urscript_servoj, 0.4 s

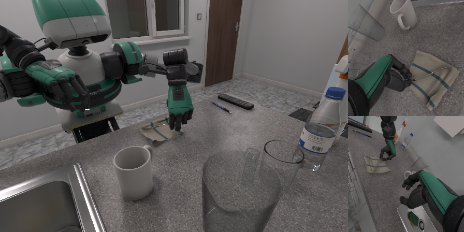R joints 107 66 -58 138 -92 73 -141, 408 -90 1059, 16 13 -98, 77 60 20, 26, tips 15 26 124, 24 67 126, 6 67 125, -10 41 66, -21 39 59. L joints 83 54 -51 115 77 -92 24, 497 169 941, -18 11 -98, -85 48 21, 4, tips 14 -30 124, 24 -48 125, 6 -50 125, -10 -42 58, -21 -41 52. Torso joints 162. Camera 944 -139 1282, -72 50 -49, 58 82 -2
servoj([1.8732, 1.1480, -1.0184, 2.4054, -1.6031, 1.2734, -2.4625]) # right
rq_move(186) # right
set_thumb([0.015, 0.026, 0.124]) # right
set_index([0.024, 0.067, 0.126]) # right
set_middle([0.006, 0.067, 0.125]) # right
set_ring([-0.010, 0.041, 0.066]) # right
set_little([-0.021, 0.039, 0.059]) # right
servoj([1.4431, 0.9456, -0.8987, 2.0074, 1.3363, -1.6050, 0.4257]) # left
rq_move(244) # left
set_thumb([0.014, -0.030, 0.124]) # left
set_index([0.024, -0.048, 0.125]) # left
set_middle([0.006, -0.050, 0.125]) # left
set_ring([-0.010, -0.042, 0.058]) # left
set_little([-0.021, -0.041, 0.052]) # left
set_torso([0.162])

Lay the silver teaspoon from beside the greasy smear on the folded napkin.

servoj([1.8741, 1.1464, -1.0184, 2.4059, -1.6035, 1.2744, -2.4607]) # right
rq_move(187) # right
set_ring([-0.010, 0.041, 0.065]) # right
servoj([1.5525, 0.9077, -0.8352, 1.9409, 1.4081, -1.7132, 0.4143]) # left
rq_move(167) # left
set_thumb([0.015, -0.018, 0.124]) # left
set_index([0.024, -0.070, 0.125]) # left
set_middle([0.006, -0.070, 0.125]) # left
set_ring([-0.010, -0.040, 0.064]) # left
set_little([-0.021, -0.039, 0.057]) # left
